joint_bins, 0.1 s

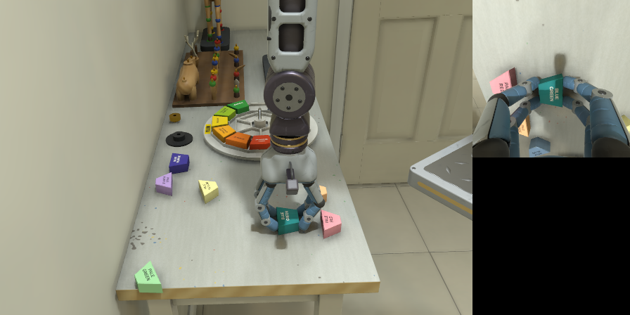R joints -44 49 130 -4 1 -7, 498 275 20, 0 0 -100, 57 82 0, 33, tips 19 -25 146, 18 24 146, -18 24 146, -18 -25 146. Torso joints 520. Base. Camera 14 685 550, 71 -45 -54, -56 -83 -5

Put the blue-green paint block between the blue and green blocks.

128 127 128 128 129 128 38 128 128 128 128 128 128 128 128 128 128 128 128 128 128 128 128
